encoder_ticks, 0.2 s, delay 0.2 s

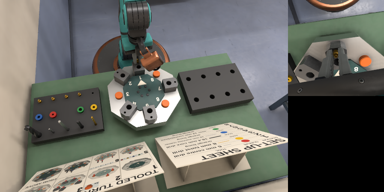R joints -7 -27 125 0 81 -8, 383 40 129, 1 0 -100, -27 96 0, 11. Camera 905 34 777, -47 4 -88, 3 100 3
1968,1745,3475,2048,2967,1952,11

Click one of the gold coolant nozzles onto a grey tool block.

1967,1745,3476,2048,2968,1953,10
